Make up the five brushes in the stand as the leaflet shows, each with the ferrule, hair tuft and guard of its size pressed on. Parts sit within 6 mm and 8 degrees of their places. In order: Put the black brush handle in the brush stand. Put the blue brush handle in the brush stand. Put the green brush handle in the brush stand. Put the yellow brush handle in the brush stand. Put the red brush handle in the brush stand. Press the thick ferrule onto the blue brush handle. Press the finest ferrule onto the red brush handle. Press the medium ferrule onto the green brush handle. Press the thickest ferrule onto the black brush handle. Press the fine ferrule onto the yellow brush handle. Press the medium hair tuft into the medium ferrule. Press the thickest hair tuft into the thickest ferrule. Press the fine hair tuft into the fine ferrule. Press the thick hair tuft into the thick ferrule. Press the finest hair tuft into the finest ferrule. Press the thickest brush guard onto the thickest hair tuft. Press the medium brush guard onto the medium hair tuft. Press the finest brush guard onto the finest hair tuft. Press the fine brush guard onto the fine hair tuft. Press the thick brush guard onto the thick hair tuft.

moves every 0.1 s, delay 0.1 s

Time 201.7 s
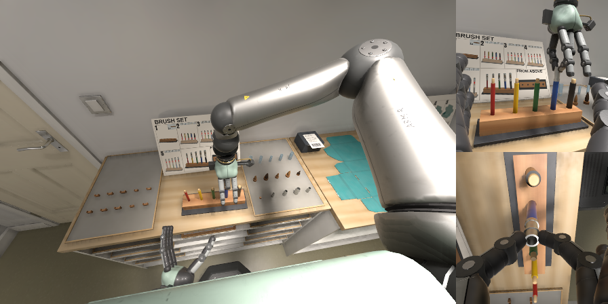C548 R499633329500600500515500401010t500485644i523580645m500512646r477580645e565529328 L469635282519469593598500480126t500576645i523426647m500426647r477426647e464601158 E492548

hold
R500500499
R500501499
R500501499
R500501499
R500501499
R500501499
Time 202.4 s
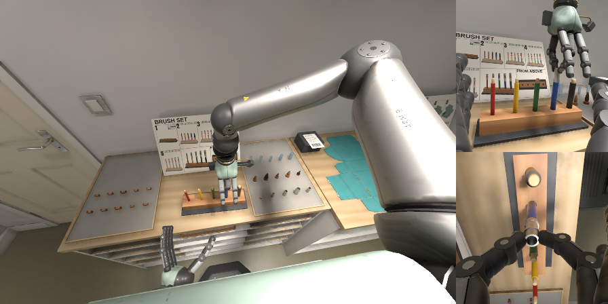C548 R498633329500600500515500401010t500485644i523580645m500512646r477580645e565530328 L469635282519469593598500480126t500576645i523426647m500426647r477426647e464601158 E492548

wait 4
Rt500506498m500491497
Rt500499500m500499500
Rm500501500
Rt500499500
hold
Rt500499500m500501500
Rt500495500i500501499m500505500r500501499
Rt500492500i500512493m500508500r500512493
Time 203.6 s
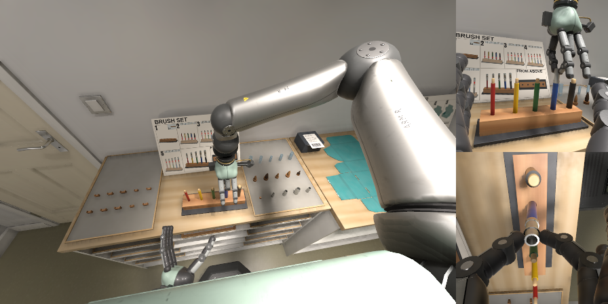C548 R498634329500600500515500401015t500483645i523580645m500515647r477580645e565530328 L469635282519469593598500480126t500576645i523426647m500426647r477426647e464601158 E492548

Rt500494500i500517489m500506500r500517489
Ri500517489r500517489
hold
Ri500507494r500507494
hold
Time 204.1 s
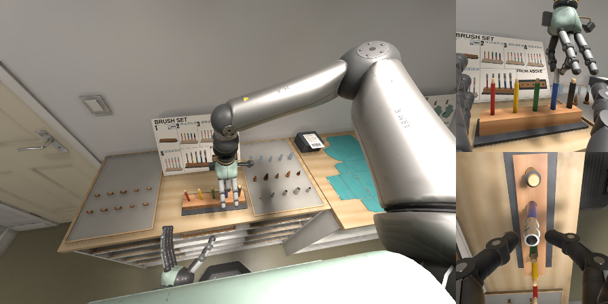C548 R498634329500600500515500401027t500477645i523599633m500522647r477599633e565530328 L469635282519469593598500480126t500576645i523426647m500426647r477426647e464601158 E492548

Ri500503497r500503497
hold
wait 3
R500498499
R500496499
R500492498
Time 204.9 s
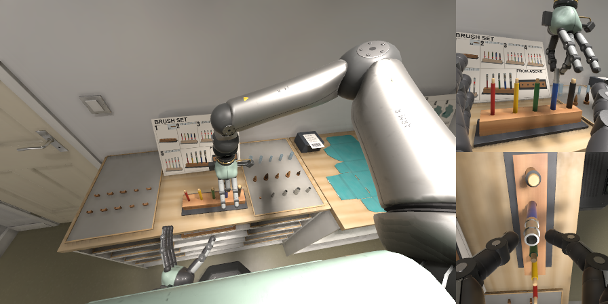C548 R498633329500600500515500401028t500476645i523602629m500522647r477602629e565530328 L469635282519469593598500480126t500576645i523426647m500426647r477426647e464601158 E492548

R501490498
R501490499
R504492500
R516494501
R530497502
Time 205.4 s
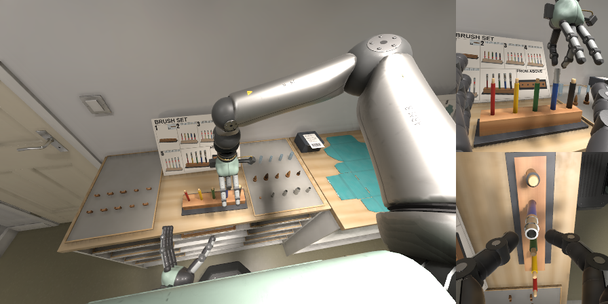C548 R500629329500600500515500401028t500476645i523602629m500522647r477602629e567528327 L469635282519469593598500480126t500576645i523426647m500426647r477426647e464601158 E492548

R544498502
R552498503e547496487
R551498504
R545500504
R539508503
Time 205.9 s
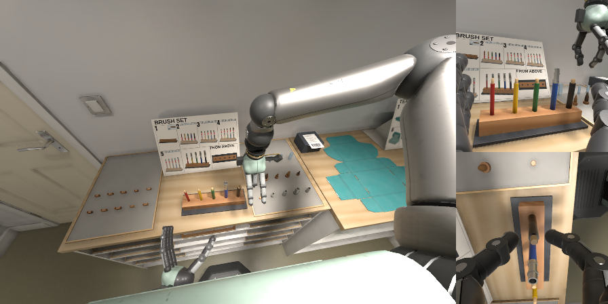C548 R524629332499600500515500401028t500476645i523602629m500522647r477602629e588527321 L469636282519469593598500480126t500576645i523426647m500426647r477426647e463601158 E492548

R535516502
R534524502
R533529502
R530533501e517517493
R526534501e516522494
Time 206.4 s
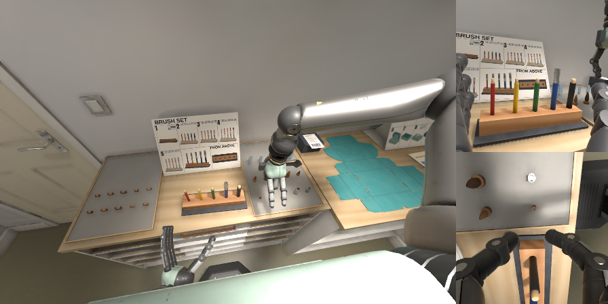C548 R543641333500600500515500401028t500476645i523602629m500522647r477602629e605535315 L469636282519469593598500480126t500576645i523426647m500426647r477426647e463601158 E492548

R522536500e515530494
R517535500
R511530500e505525498
R506525500e504523499
R502520499
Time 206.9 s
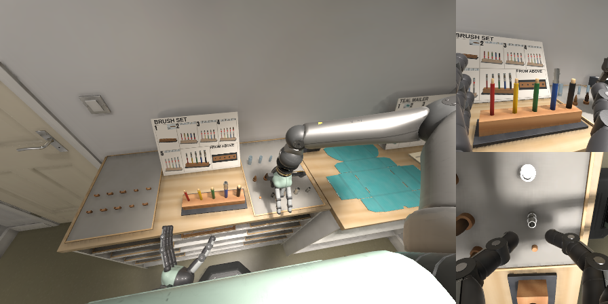C548 R553659334500600500515500401028t500476645i523602629m500522647r477602629e611547312 L469635282519469593598500480126t500576645i523426647m500426647r477426647e463601158 E492548

R500515498
R499510498
R499505499
R499502499
hold
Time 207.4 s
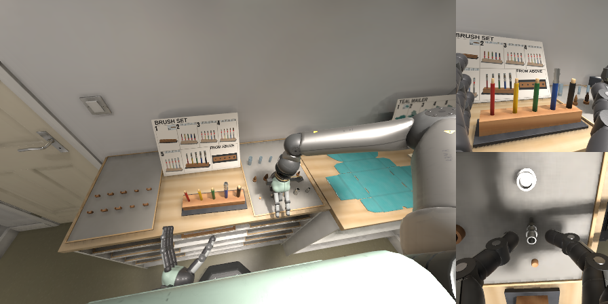C548 R554667334500600500515500401028t500476645i523602629m500522647r477602629e611554313 L469636282519469593598500480126t500576645i523426647m500426647r477426647e463602158 E492548

R498500499
hold
R499499499
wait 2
R500498499
hold
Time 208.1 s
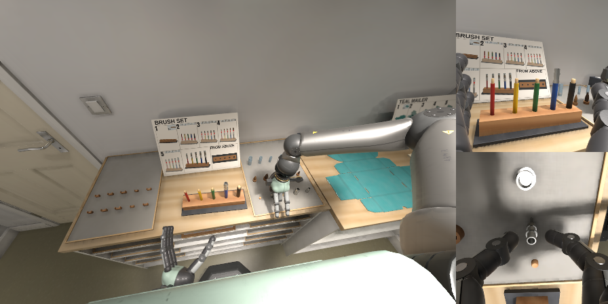C548 R554667334500600500515500401028t500476645i523602629m500522647r477602629e611554313 L469636282519469593598500480126t500576645i523426647m500426647r477426647e463602158 E492548

R500498500500500499500
R500498500
hold
hold
hold
Rt500503500m500497500
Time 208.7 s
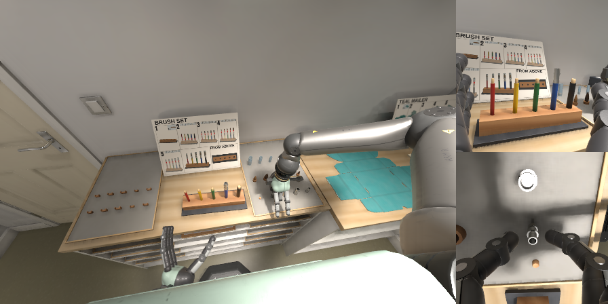C548 R554666334501600500515500401028t500476645i523602629m500522647r477602629e611554313 L469636282519469593598500480126t500576645i523426647m500426647r477426647e463602158 E492548

Rt500505500m500495500
Rm500495500
Rt500505500m500495500
Rt500505500m500495500
Rt500505500m500495500
Rt500505500m500495500
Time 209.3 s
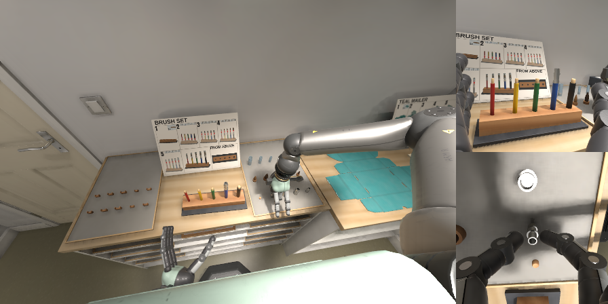C548 R554666334501600500515500401015t500482645i523602629m500515647r477602629e611554313 L469636282519469593598500480126t500576645i523426647m500426647r477426647e463602158 E492548

Rt500505500m500495500
Rt500505500m500495500
Rt500501500m500497499
Rt500503498i500498502m500493496r500498502
Rt500506497i500495504m500488494r500495504
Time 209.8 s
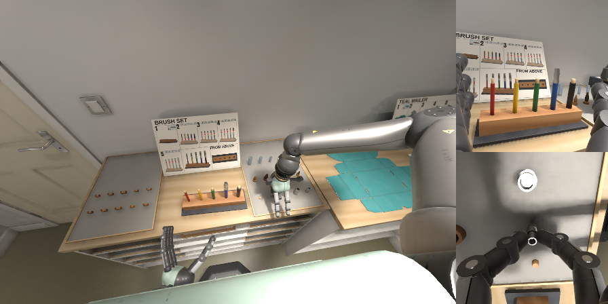C548 R554666334501600500515500401007t500487645i523602629m500511647r477602629e611554313 L469636282519469593598500480126t500576645i523426647m500426647r477426647e463602158 E492548

Rt500508497i500494505r500494505
Rt500508497i500494505m500489496r500494505
Rt500506497i500494505m500492497r500494505
Rt500504498i500493505m500494498r500493505
Ri500493504r500493504
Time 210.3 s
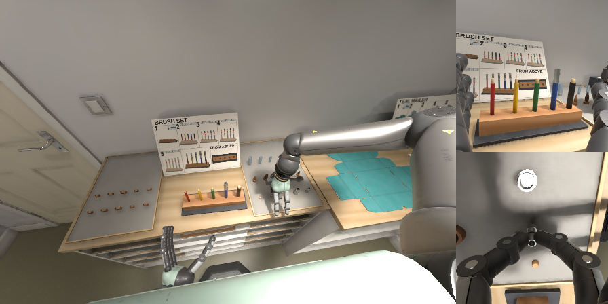C548 R554667334501600500515500401004t500488645i523595635m500510646r477595635e611554313 L469636282519469593598500480126t500576645i523426647m500426647r477426647e463602158 E492548

Ri500493504r500493504
Ri500493504r500493504
hold
hold
Rt500502499i500501500m500497499r500501500
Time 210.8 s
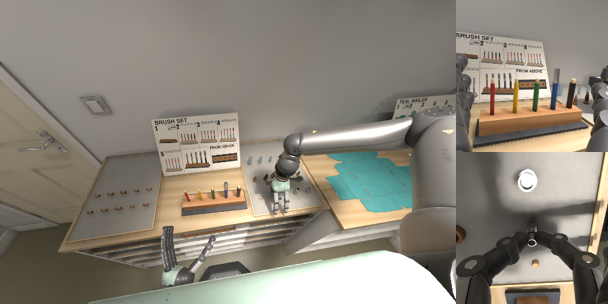C548 R554667334501600500515500401005t500488644i523585641m500510646r477585641e611554313 L469636282519469593598500480126t500576645i523426647m500426647r477426647e463602158 E492548

Rt500501500i500502499m500499500r500502499
Rt500499500m500501500
Ri500501499r500501499
Rt500499500m500501500
Rt500498500
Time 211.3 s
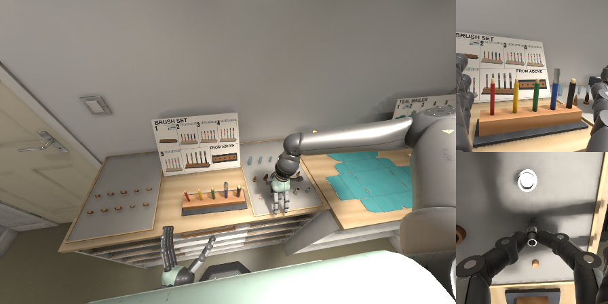C548 R554666334501600500515500401008t500486645i523586641m500512647r477586641e611554313 L469636282519469593598500480126t500576645i523426647m500426647r477426647e463602158 E492548

Rt500496500m500504500
hold
Rt500498500i500506496r500506496
Rt500499500i500510493m500502500r500510493
Rt500499500i500512492r500512492
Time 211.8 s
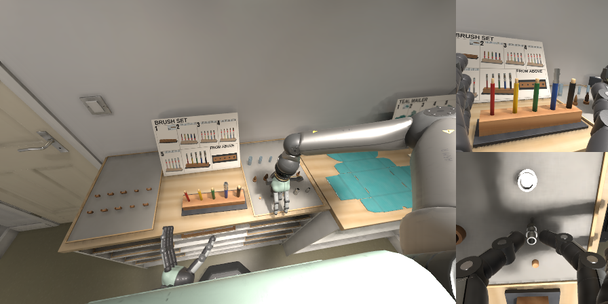C548 R554666334501600500515500401015t500483645i523589639m500515647r477589639e611554313 L469636282519469593598500480126t500576645i523426647m500426647r477426647e463602158 E492548

Ri500510493m500501500r500510493
hold
R498499499i500503497r500503497
Ri500502498r500502498
hold
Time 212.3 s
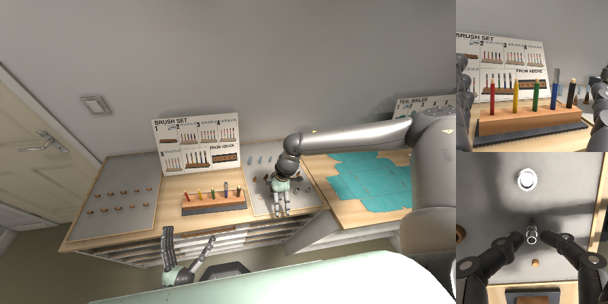C548 R554666334501600500515500401016t500482645i523601631m500516647r477601631e611554313 L469636282519469593598500480126t500576645i523426647m500426647r477426647e463602158 E492548

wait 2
Rt500503500m500496500
Rt500505500m500495500
Rm500495500
Rt500505500m500494500
Rt500505500m500494500
Rt500502499m500496498
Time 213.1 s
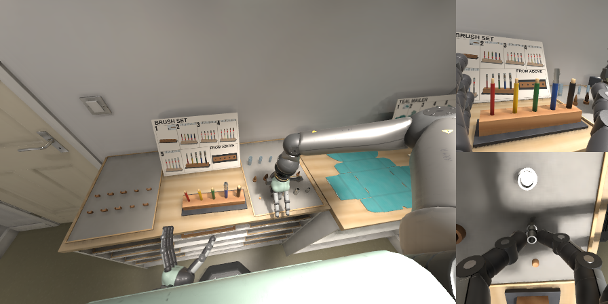C548 R554666334501600500515500401008t500486645i523602630m500512647r477602630e611554313 L469636282519469593598500480126t500576645i523426647m500426647r477426647e463602158 E492548

Rt500504498i500497503m500491496r500497503
Rt500507497i500494505m500488494r500494505
Rt500507497
Rt500508497i500494505m500488495r500494505
Ri500494505r500494505
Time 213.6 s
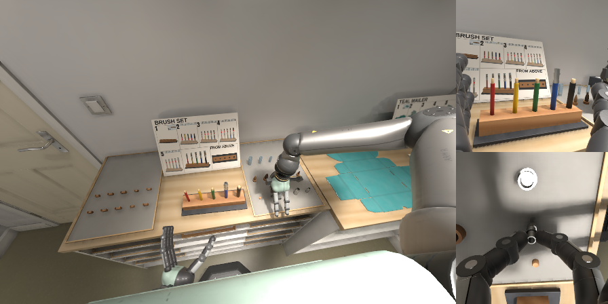C548 R554667334501600500515500401006t500487645i523597634m500510647r477597634e611554313 L469636282519469593598500480126t500576645i523426647m500426647r477426647e463602158 E492548

Ri500493505r500493505
Ri500493505r500493505
hold
Ri500496503r500496503
hold
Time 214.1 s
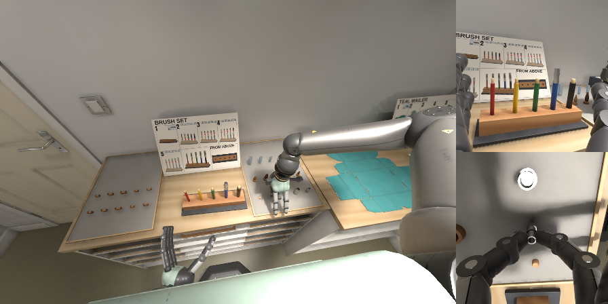C548 R554666334501600500515500401005t500487645i523589640m500510647r477589640e611554313 L469636282519469593598500480126t500576645i523426647m500426647r477426647e463602158 E492548

Ri500499500r500499500
Ri500502499r500502499
hold
hold
hold
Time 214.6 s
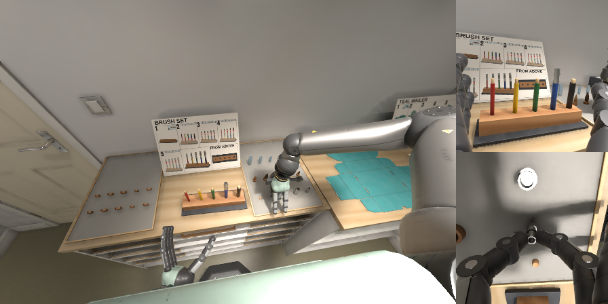C548 R554666334501600500515500401005t500487645i523586642m500510647r477586642e611554313 L469636282519469593598500480126t500576645i523426647m500426647r477426647e463602158 E492548

R499498498
R499495499
R499492499
R499488499
R497483498
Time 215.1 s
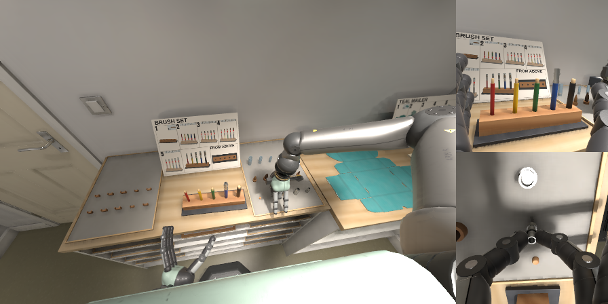C548 R554665334501600500515500401005t500487645i523588641m500510647r477588641e611553313 L469636282519469593598500480126t500576645i523426647m500426647r477426647e463602158 E492548

R491473498
R484463498
R477457497
R473455496
R471459496e481474509
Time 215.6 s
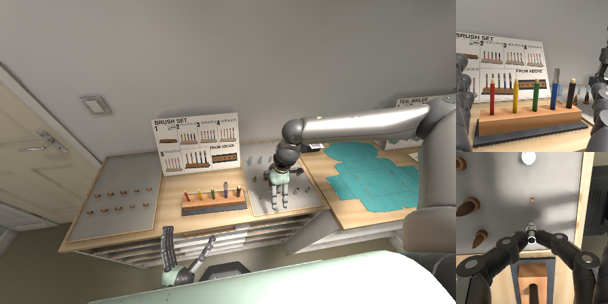C548 R547649334500600500515500401005t500487645i523588641m500510647r477588641e609546314 L469636282519469593598500480126t500576645i523426647m500426647r477426647e463602158 E492548

R469464496e475467510
R467466495
R465467495500501501500e472469507
R463476494e468471507
R461484495t500506498m500492497
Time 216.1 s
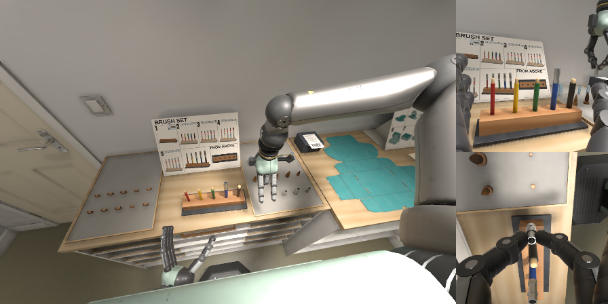C548 R531629332500600500514500401005t500487645i523588641m500510647r477588641e597530318 L469636282519469593598500480126t500576645i523426647m500426647r477426647e464601158 E492548

R458493497t500504498i500504497m500495498r500504497
R456498499t500504499i500505496r500505496e458496512
R455499499i500506496r500506496
R453498498t500503499i500506495r500506495
R453498496
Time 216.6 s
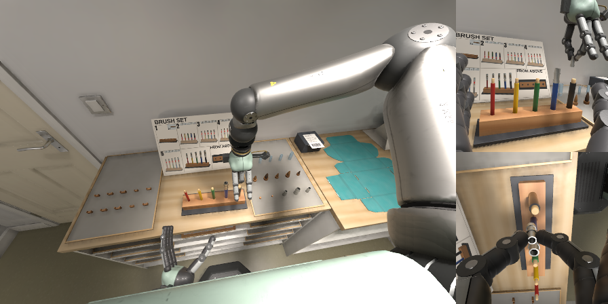C548 R508624331500600500514500401006t500487645i523589640m500511647r477589640e575524324 L469635282519469593598500480126t500576645i523426647m500426647r477426647e464601158 E492548

R455500496
R454504495
R453507493e453506500
R452508492
R453509492i500506496r500506496
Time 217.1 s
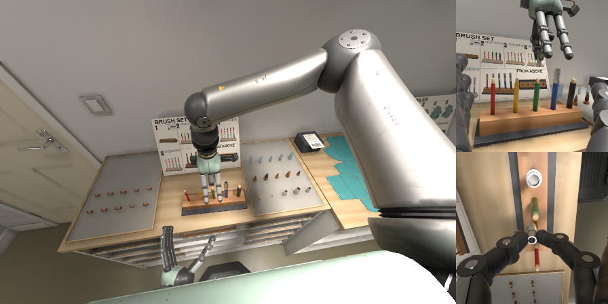C548 R482626329500600500514500401006t500487645i523590640m500511647r477590640e550526326 L469635282519469593598500480126t500576645i523426647m500426647r477426647e464601158 E492548

R458509492
R466508493
R474507494
R482505496
R488502498
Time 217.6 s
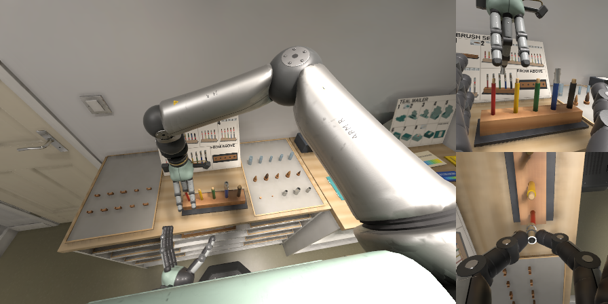C548 R461631325500600500514500401006t500487645i523594636m500511647r477594636e530531323 L470635282519469593598499480126t500576645i523426647m500426647r477426647e464601158 E492548

R492501498
R496501499
hold
hold
hold
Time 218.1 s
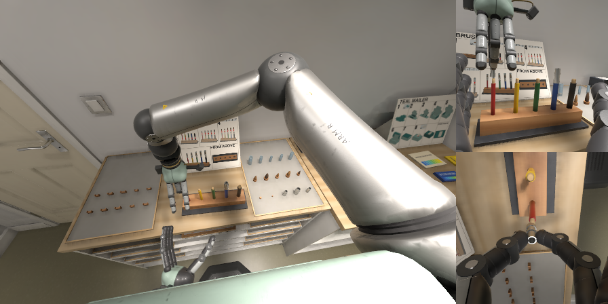C548 R457632325500600500514500401006t500487645i523594636m500511647r477594636e525533322 L470635282519469593598500480126t500576645i523426647m500426647r477426647e464601158 E492548

R501499499
hold
R502499499
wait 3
R501499498
hold
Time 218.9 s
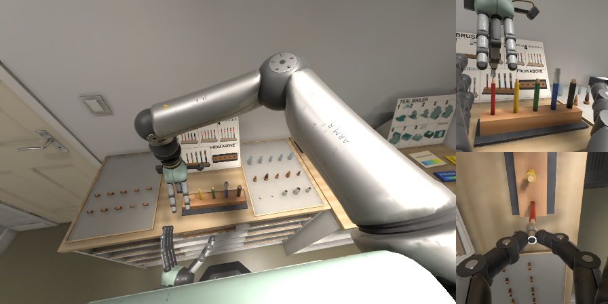C548 R457632325500600500514500401006t500487645i523594636m500511647r477594636e526533322 L470635282519469593598500480126t500576645i523426647m500426647r477426647e464601158 E492548

R501500498
hold
hold
R501501499
R501502498
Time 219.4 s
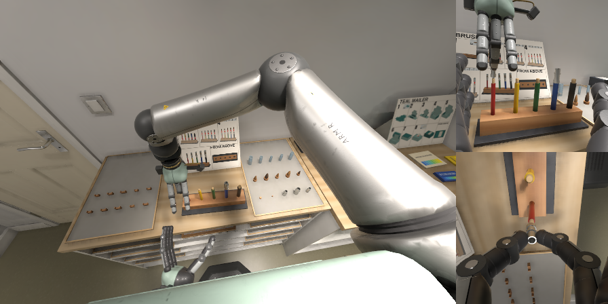C548 R457632324500600500514500401006t500487645i523594636m500511647r477594636e526533322 L470635282519469593598500480126t500576645i523426647m500426647r477426647e464601158 E492548

R501502499
R501502499
R501502499
R501502499
R501502499
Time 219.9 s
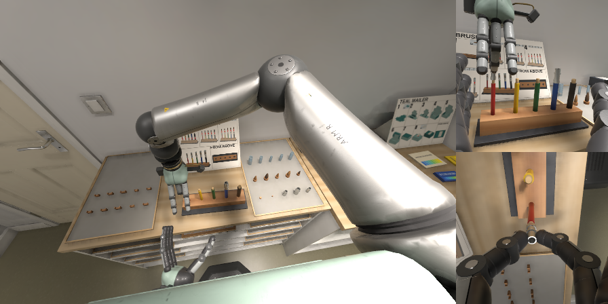C548 R457634324500600500514500401006t500487645i523594636m500511647r477594636e525534322 L470635282519469593598500480126t500576645i523426647m500426647r477426647e464601158 E492548

R501502499
R501502500
R501502500
R501502499
R501502499
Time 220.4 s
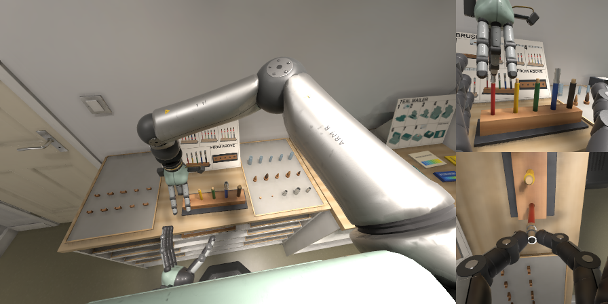C548 R457635324500600500514500401006t500487645i523594636m500511647r477594636e525535322 L470635282519469593598500480126t500576645i523426647m500426647r477426647e464601158 E492548

R502502499
hold
hold
Rt500505498m500493498
Ri500499500r500499500
Rt500506498i500499501m500491497r500499501
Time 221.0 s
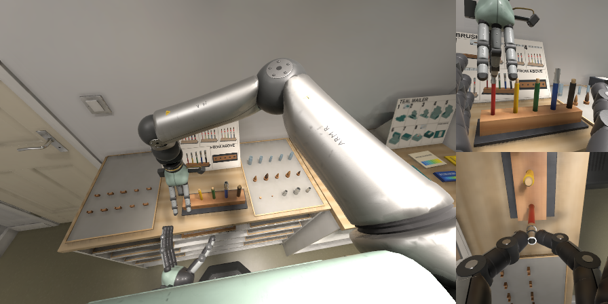C548 R457636324500600500514500401006t500487645i523594636m500511647r477594636e525535323 L469635282519469593598500480126t500576645i523426647m500426647r477426647e464601158 E492548

Rt500509496i500498501m500486494r500498501
R501501499t500510495i500499501m500483492r500499501
R501502499i500499501r500499501
Rt500510496
Rm500484493
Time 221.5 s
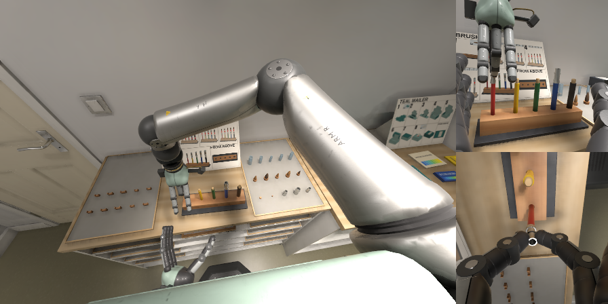C548 R457636324500600500514500401004t500489644i523589640m500510646r477589640e525535323 L469635282519469593598500480126t500576645i523426647m500426647r477426647e464601158 E492548

R500501500
Ri500499500r500499500
R501502499
Ri500498501r500498501
Ri500495503r500495503
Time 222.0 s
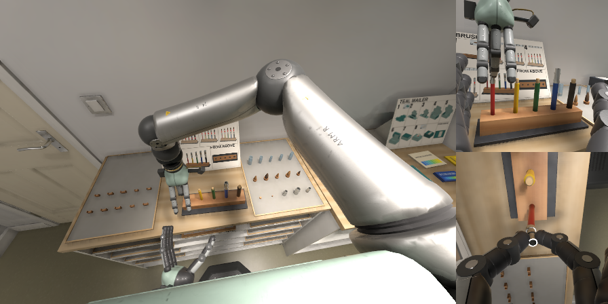C548 R457637325500600500514500401004t500489644i523588640m500510646r477588640e525536323 L469635282519469593598500480126t500576645i523426647m500426647r477426647e464601158 E492548

hold
hold
R501499499t500505498i500499500m500492497r500499500
R501500499t500501500i500503498m500499500r500503498
Rt500499500m500501500
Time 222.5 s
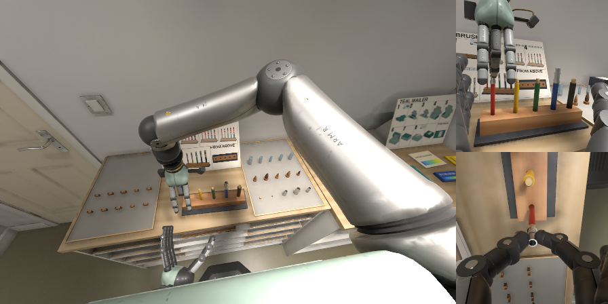C548 R457637324500600500514500401004t500489644i523583643m500510647r477583643e525536323 L469635282519469593598500480126t500576645i523426647m500426647r477426647e464601158 E492548

hold
Rt500499500m500500499
Rt500499500m500501500
Rt500495500i500501499m500505500r500501499
Rt500490500i500508495m500509500r500508495
Rt500492500i500512492r500512492
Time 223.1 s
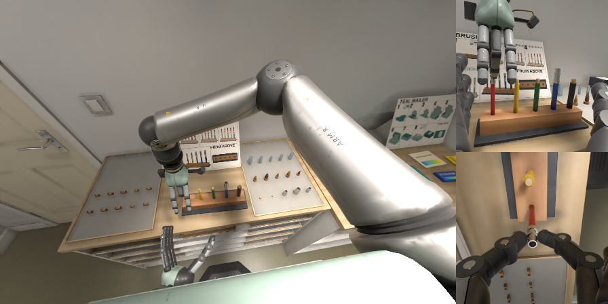C548 R457637324500600500514500401012t500485644i523587640m500515647r477587640e525536323 L470635282519469593598500480126t500576645i523426647m500426647r477426647e464601158 E492548

Rt500495500i500512491m500504500r500512491
Ri500508493r500508493
hold
Ri500503498r500503498
Ri500502498r500502498
